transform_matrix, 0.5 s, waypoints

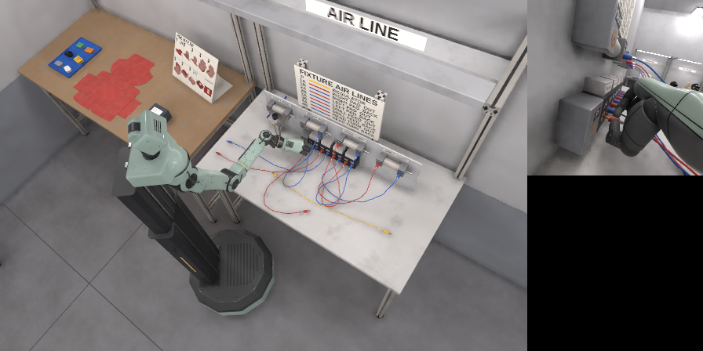R 613 415 49, 61 10 -78, 70 -54 47, 0, tips 23 41 128, 25 67 131, 8 54 75, -13 52 67. Base. Camera 609 -826 1925, -12 50 -86, 99 -2 -15
matrix: 0.373 0.697 0.612 0.613 0.836 -0.539 0.104 0.415 0.403 0.473 -0.784 0.049; gripper: 0.000; thumb: 0.023 0.041 0.128; index: 0.025 0.067 0.131; middle: 0.008 0.054 0.075; ring: -0.013 0.052 0.067
base: 0.000 0.000 0.000

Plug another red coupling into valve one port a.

matrix: 0.372 0.697 0.612 0.615 0.836 -0.539 0.105 0.417 0.403 0.473 -0.784 0.049; thumb: 0.023 0.047 0.125; index: 0.026 0.061 0.128
